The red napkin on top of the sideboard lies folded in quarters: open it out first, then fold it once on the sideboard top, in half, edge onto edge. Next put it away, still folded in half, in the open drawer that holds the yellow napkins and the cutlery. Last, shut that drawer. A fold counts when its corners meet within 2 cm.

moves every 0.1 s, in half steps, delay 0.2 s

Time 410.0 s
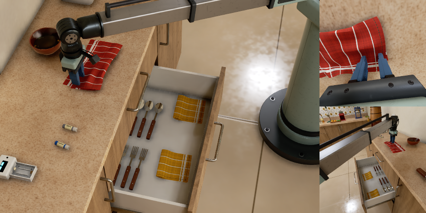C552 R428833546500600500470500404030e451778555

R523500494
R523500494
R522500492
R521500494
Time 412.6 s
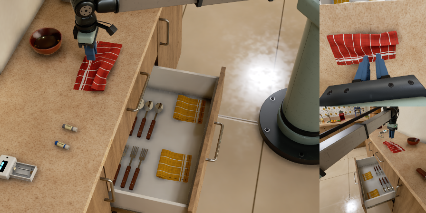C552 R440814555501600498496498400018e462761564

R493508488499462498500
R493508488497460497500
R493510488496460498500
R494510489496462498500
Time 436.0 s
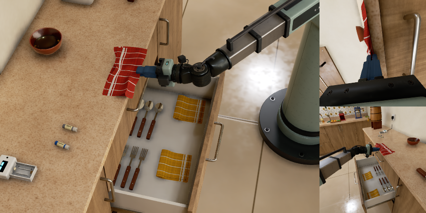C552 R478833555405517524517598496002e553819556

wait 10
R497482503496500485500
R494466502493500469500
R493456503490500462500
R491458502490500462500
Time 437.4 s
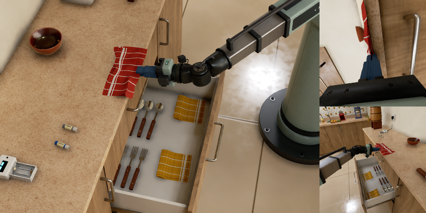C552 R478831556406524524523597494002e552811556

R490458503491500461500
R488458502491500461500
R486462501490500462500
R484462503490500462500
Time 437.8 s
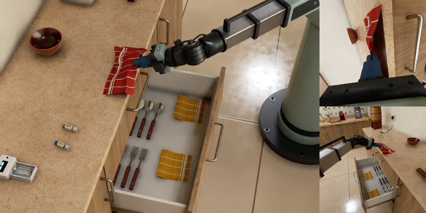C552 R476822556416550522549587488002e544791557

R484462503491500461500
R484458505491500461500
R487458503488500460500
R494458502490500462500
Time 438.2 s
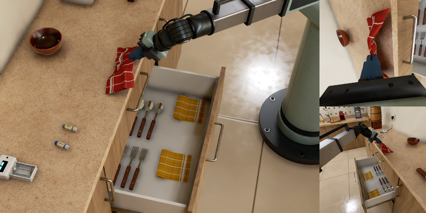C552 R473814557433572517570569482002e531773560

R503456500491500461500
R513456497491500461500
R528466493491500466500
R547476488494500474500
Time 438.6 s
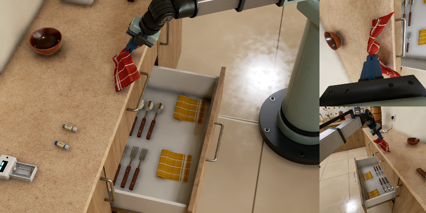C552 R472805557455589511586546478002e519757562

R569488483495500481500
R582498480496502485500
R588514478497504490500
R584528476497508490500
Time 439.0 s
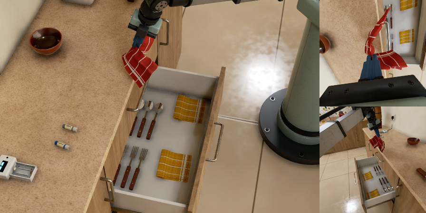C552 R483800554471596507593530476002e523752561

R581548476495514491500
R572564478493520495500
R566576477493524498500
R555578479493526498500
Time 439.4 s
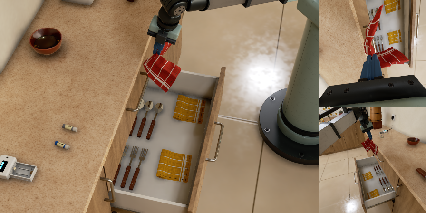C552 R500808549478597506592523469002e535759558

R539586484492530496500
R524588488492534496500
R514596491491538495500
R506596495491538495500
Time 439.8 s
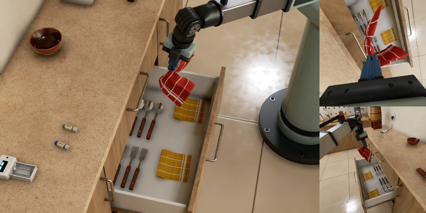C552 R510824545480598505584520450002e542774556

R503594497492538496500
R502588496492538496500
R502574496495532497500
R502558499496522498500
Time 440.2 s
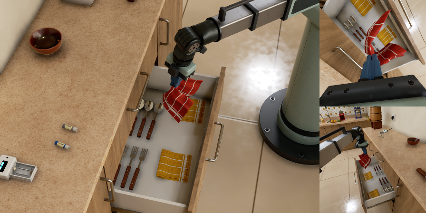C552 R512844544484599504568514428002e541791555

R502532499497512500500
R500510500
hold
hold
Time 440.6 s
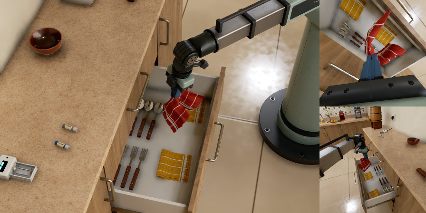C552 R512854544486599504557511419002e541797555

hold
hold
hold
R500524500499514498500
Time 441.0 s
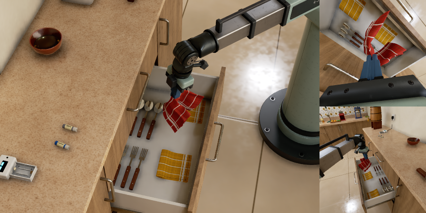C552 R512854544486599504557511419002e541797555

R500550500496530498500
R500562500495538497500
R500562500495540497500
R499562498495538497500
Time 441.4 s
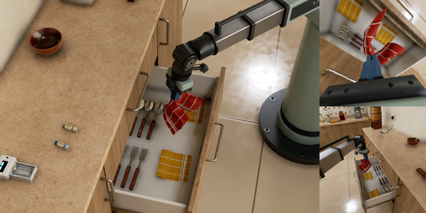C552 R512861544487599504546509412002e540804555

R500562500493538498500
R500564500493538498500
R500568500495540497500
R500572500496538495500
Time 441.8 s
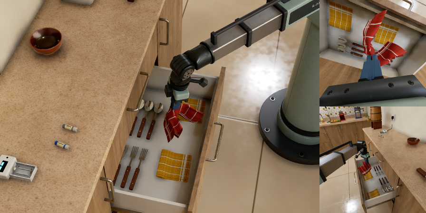C552 R512873544490599503521505402002e538815556

R500574500496538495500
R500576500496538495500
R500576500496538495500
R501574502495528497500
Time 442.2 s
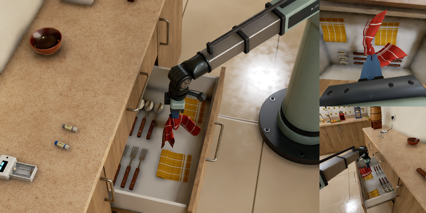C552 R512888544494600502493501400002e536828556

R500572503490518498500
R501570504487508497500
R501564507487504497500
R502558512484500500500
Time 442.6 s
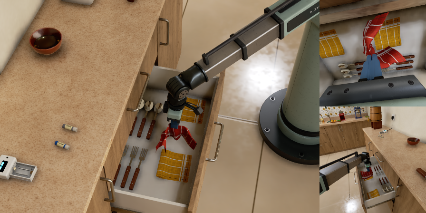C552 R512904544496600498476497403002e534841559

R504550517481500502500
R507542525480500504500
R508536529481500505500
R507532531479500506500
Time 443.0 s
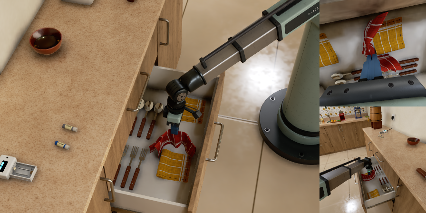C552 R512915547496599486475486404002e536852568

R508532532479500506500
R509528534478500505500
R510528538478500505500
R507526538478500505500
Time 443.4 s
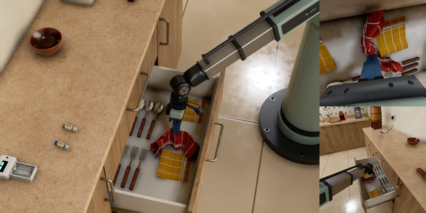C552 R514922553492596472476471407002e540859581

R509526539479500506500
R507526538478500505500
R510526538478500505500
R509526536477500506500
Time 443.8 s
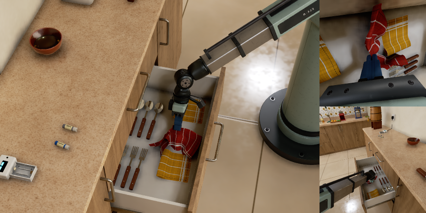C552 R516928561489590458478456413002e544866595

R510526538477500506500
R509524536477500506500
R508522535479500506500
R507520531485500504500
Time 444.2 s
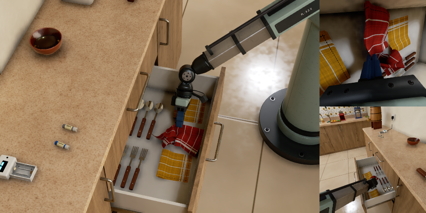C552 R518933569485581444480442421002e548875608

R507518525491500502500
R505514519496500501500
R504510515497500500500
hold
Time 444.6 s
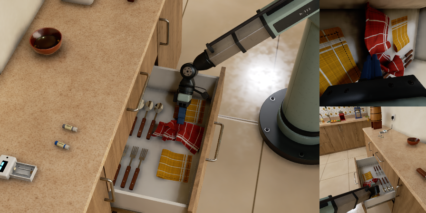C552 R519937575483575436482434427002e550881616

R500502503
hold
hold
hold
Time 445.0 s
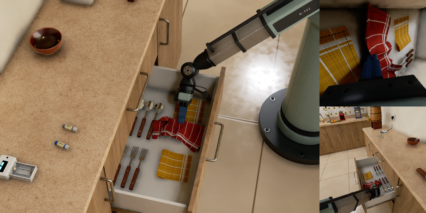C552 R520938576483575436481433428002e550881617

hold
hold
R500500500498500501518
hold
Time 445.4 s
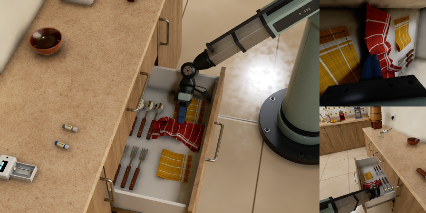C552 R520938576483575436481433428002e550881617

hold
hold
hold
hold
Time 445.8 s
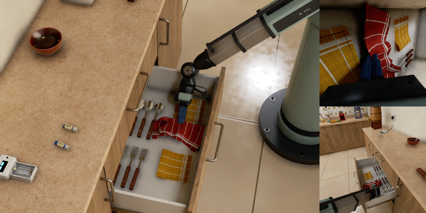C552 R520938576483574435482433428014e550882617

hold
hold
R501496502502500499500
R502490506
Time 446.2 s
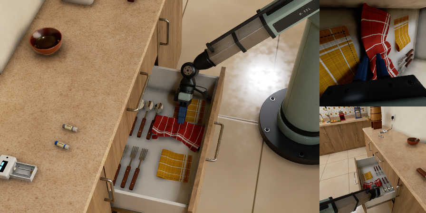C552 R520938576483574435482433428020e550882617

R503484507504500499500
R503476510509500498500
R503466507515500496500
R501456504523500494500
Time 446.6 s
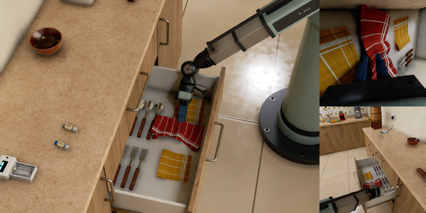C552 R520936577483576437481435427020e550878617

R499448496531500493500
R497442487535500492500
R498442481536500491492
R496442473538500490500
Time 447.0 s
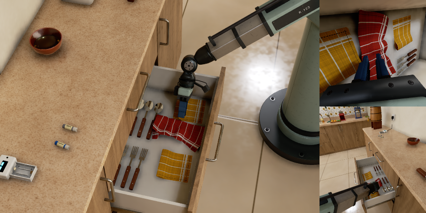C552 R520926577487586451479449416020e549863609

R496446467538500490500
R497450458536500491500
R497452456538500490500
R497460458536500491500
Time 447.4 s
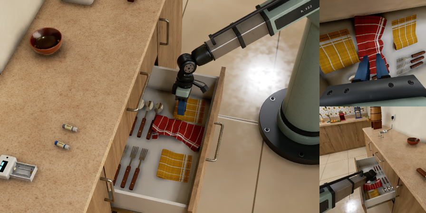C552 R519914572494597476476475406018e545848591

R497466464532500492500
R500478474
R499486486506500498500
R502496496
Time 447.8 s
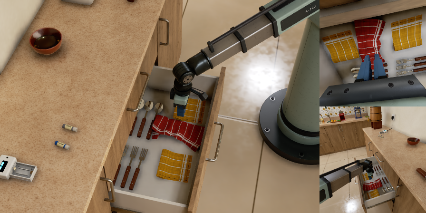C552 R519906564500600499475499403012e540841574

hold
hold
hold
R500500500
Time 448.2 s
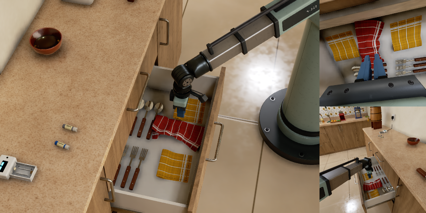C552 R519905563500600500475500403012e540841573

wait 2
R499500498500484500500
R496500495500468500500
R495500494500460500500
R497500493500460500500
R498500494500460500500
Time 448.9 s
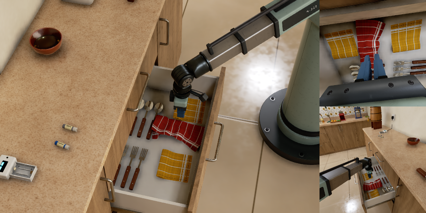C552 R519905562500600500489500401012e540841573

R496500495500460500500
R495500494500460500500
R495500494500460500500
R495500494500460500500
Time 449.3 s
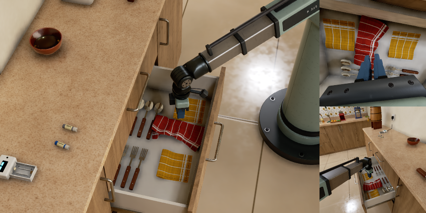C552 R518905561500600500517500402012e539841572

R496500495500460500500
R498500494500460500500
R498500494500460500500
R495500494500460500500
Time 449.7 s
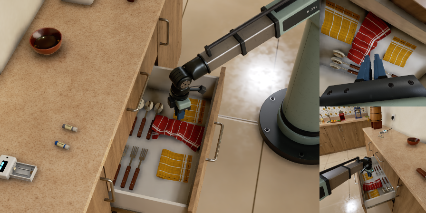C552 R517905560500600500544500410012e538841571

R495500494500460500500
R495500494500460500500
R496500495500460500500
R496500495500460500500
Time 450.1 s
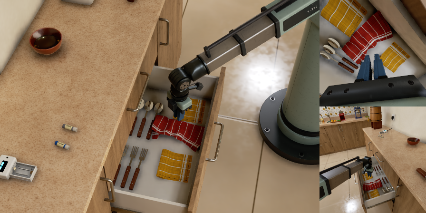C552 R516905558500600500568500427012e537841569

R496500495500462500500
R495500494500462500500
R495500494500460500500
R498500494500460500500
